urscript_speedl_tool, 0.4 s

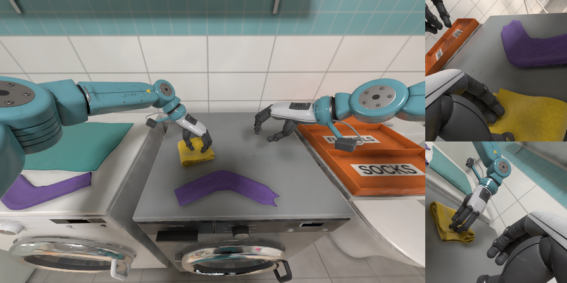R 156 255 338, -27 92 28, -78 -37 51, 26, tips 15 26 124, 21 67 125, 4 68 125. L -58 364 390, 0 100 0, -98 0 17, 25, tips 15 -28 124, 21 -68 125, 4 -68 125. Base. Head 0 40. Camera 394, 0 65 76, 100 0 0

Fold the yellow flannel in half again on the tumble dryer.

speedl(in_tool([0.000, 0.000, 0.000, 0.00, 0.00, 0.00]), a=5) # right
rq_move(185) # right
set_thumb([0.000, 0.000, 0.000]) # right
set_index([0.000, 0.000, 0.000]) # right
set_middle([0.000, 0.000, 0.000]) # right
speedl(in_tool([0.004, 0.043, 0.001, 0.00, 0.00, -0.44]), a=5) # left
rq_move(207) # left
set_thumb([-0.001, 0.005, 0.003]) # left
set_index([0.000, 0.001, 0.002]) # left
set_middle([0.000, 0.003, 0.000]) # left
set_base([0.000, 0.000, 0.000])
set_head([0.00, 0.00])
